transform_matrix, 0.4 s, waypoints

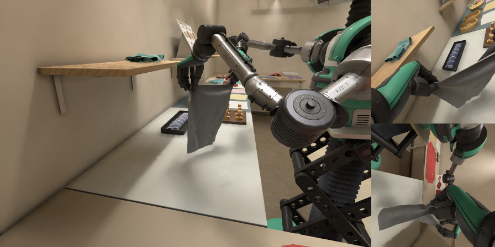R 411 -7 298, 42 52 -74, -78 62 0, 0, tips 14 41 124, 21 50 125, 5 49 126, -12 47 122, -28 49 109. L 536 153 285, 11 -18 -98, -78 60 -20, 0, tips 15 -40 125, 23 -50 126, 4 -48 126, -13 -47 122, -28 -49 109. Base. Camera 288 868 406, 34 -88 -33, -93 -36 0
right matrix: -0.464 -0.781 0.418 0.411 -0.583 0.624 0.520 -0.007 -0.667 -0.003 -0.745 0.298; gripper: 0.000; thumb: 0.014 0.041 0.124; index: 0.021 0.050 0.125; middle: 0.005 0.049 0.126; ring: -0.012 0.047 0.122; little: -0.028 0.049 0.109
left matrix: -0.621 -0.776 0.108 0.536 -0.780 0.599 -0.178 0.153 0.073 -0.195 -0.978 0.285; gripper: 0.000; thumb: 0.015 -0.040 0.125; index: 0.023 -0.050 0.126; middle: 0.004 -0.048 0.126; ring: -0.013 -0.047 0.122; little: -0.028 -0.049 0.109
base: 0.000 0.000 0.000

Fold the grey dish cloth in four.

right matrix: -0.445 -0.777 0.445 0.411 -0.553 0.630 0.546 -0.003 -0.704 -0.003 -0.710 0.286; gripper: 0.001; thumb: 0.017 0.062 0.116; index: 0.019 0.037 0.120; middle: 0.005 0.042 0.122
left matrix: -0.629 -0.760 0.163 0.540 -0.778 0.615 -0.131 0.158 -0.001 -0.209 -0.978 0.289; thumb: 0.017 -0.062 0.116; index: 0.020 -0.037 0.120; middle: 0.004 -0.042 0.122; little: -0.028 -0.050 0.109
